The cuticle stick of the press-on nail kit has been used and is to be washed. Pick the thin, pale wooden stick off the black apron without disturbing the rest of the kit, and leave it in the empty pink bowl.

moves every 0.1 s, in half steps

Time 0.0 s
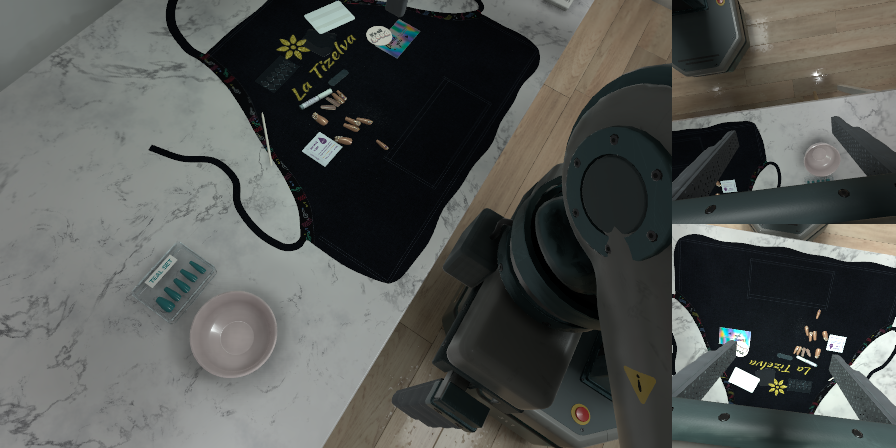C566 R536600384500600500445500416128e608566416 L532595269500600500445500416128e558564197

R504498500 L502498502500500500484
L498502514500504500500
L488510536500508500483
L473524562500514500500
R502498502e496500497 L460538586500520500484e448508567
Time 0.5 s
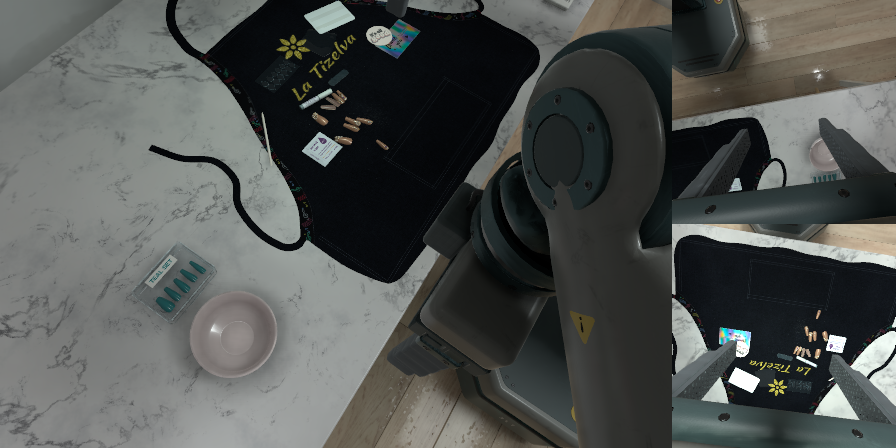C566 R536600384500600500445500416128e608566416 L529597275501600500441500419081e555565201

Re495500495 L452546601500526500500e445500575
L449548607500528502484e444496582
L447548609500528502500e445504592
L445552612500528502484e447514595
L444554614502528502500
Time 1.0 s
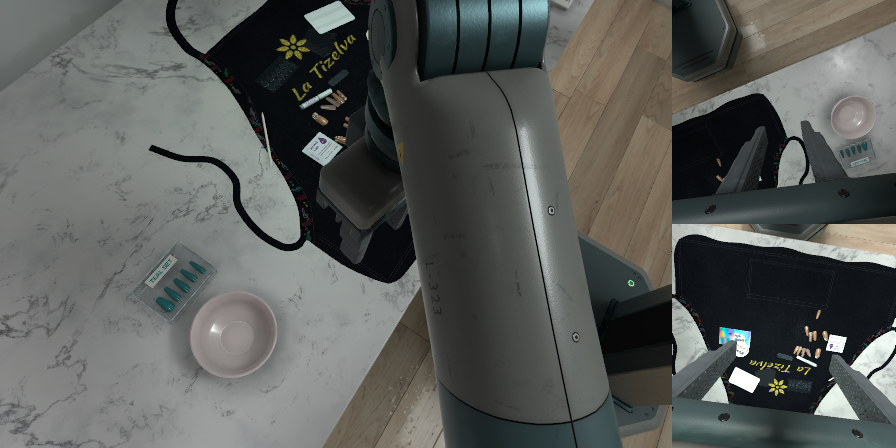C566 R536600384500600500445500416128e608566416 L517609298501600499426500433047e543566219

L446554614502526502483
L446554614502526504500
L445556612500528504500
L443554610500528504500
L443552610500528502500
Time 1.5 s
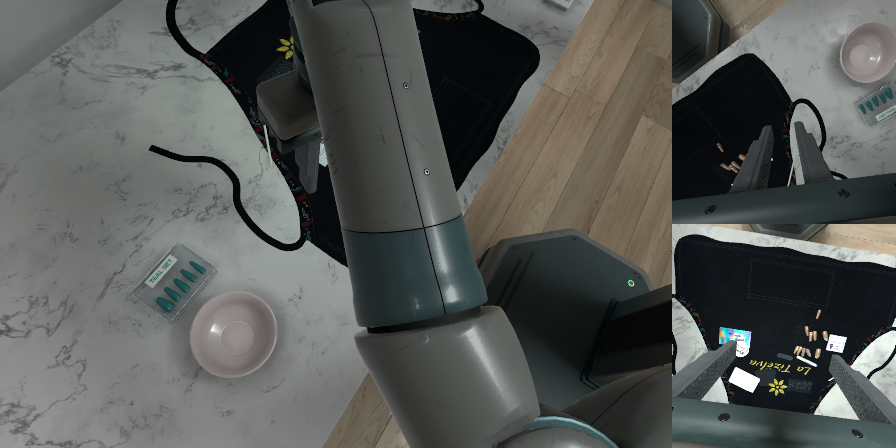C566 R536600384500600500445500416128e608566416 L505621321501600499414501449030e534571242

L443552610502528502500
L445552610502528502500
L445554608502528504500
L447558607500528504500e495514626
L451566605500526504500
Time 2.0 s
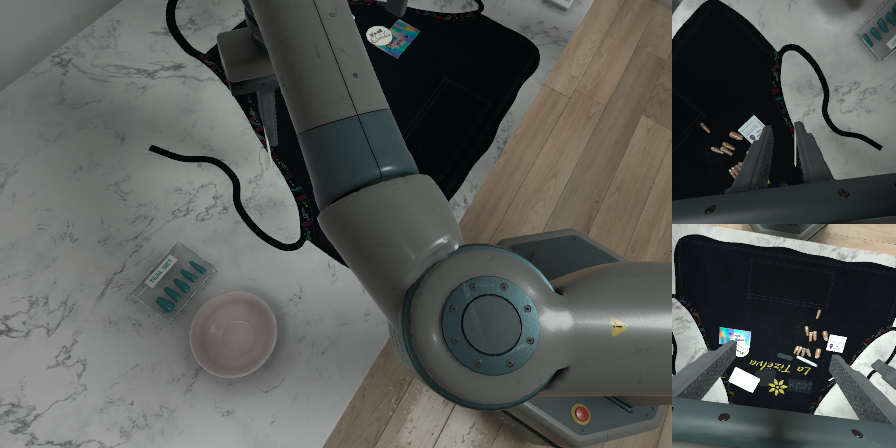C566 R536600384500600500445500416128e608566416 L493633344502600500405501468030e531576267

L454576600500526504500
L460582588502520504500
L469586572
L476580553
L483568538
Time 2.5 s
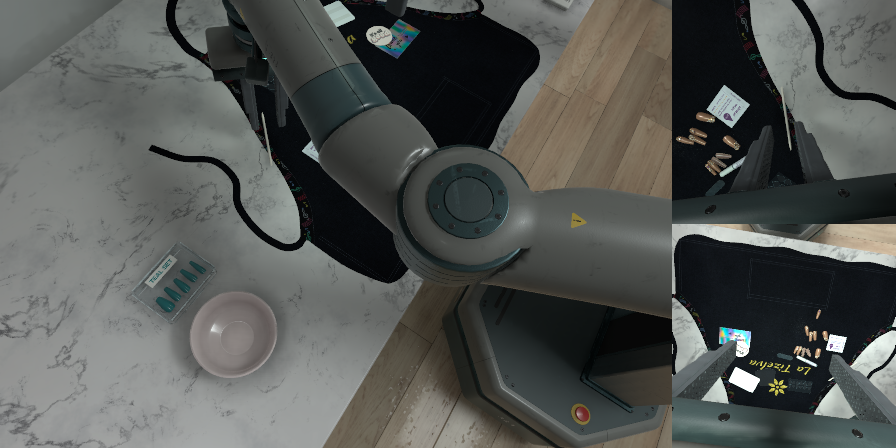C566 R536600384500600500445500416128e607566416 L485651361501600500402501478030e534582289

L489546524
hold
hold
hold
hold
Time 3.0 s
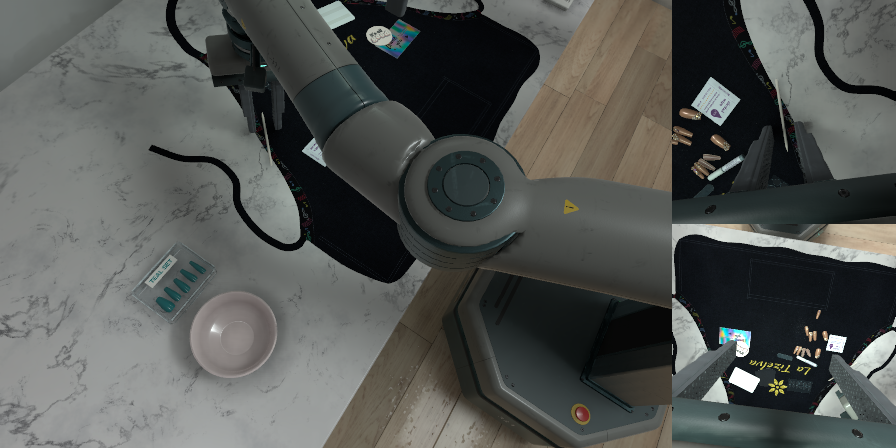C566 R536600384500600500445500416128e607566416 L484655363500600500402500478030e535584294

hold
hold
L504494500
L506494499
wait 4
L506500501
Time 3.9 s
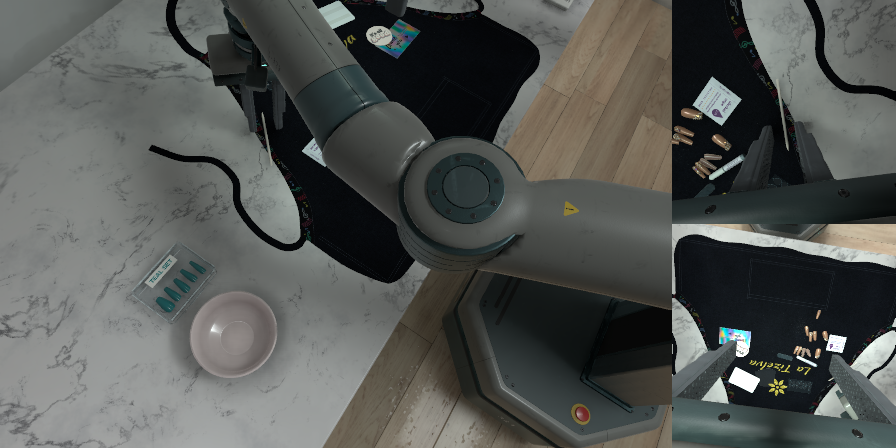C566 R536600384500600500445500416128e607566416 L484655363500600500402500478030e535584293

L510504501500502500500
L510506501
L506508499
L504508498500500500496
L504506498
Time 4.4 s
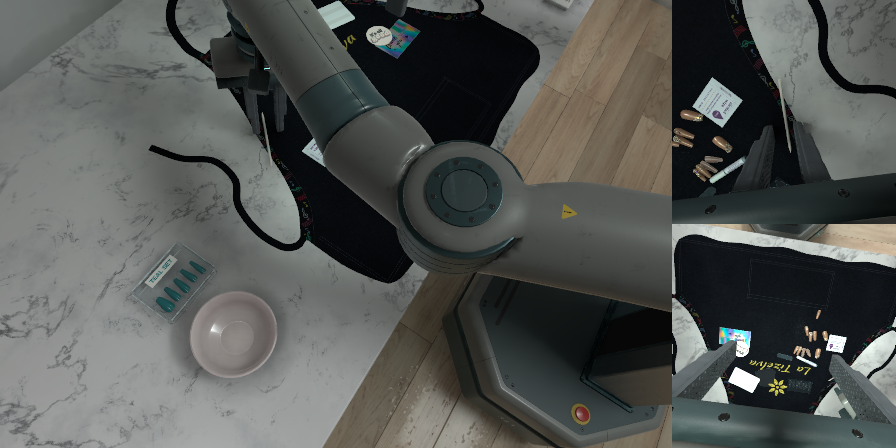C566 R536600384500600500445500416128e607566416 L485656363500600500402500479026e535585293

L504504498
L504504498
hold
L504502500
L502502500
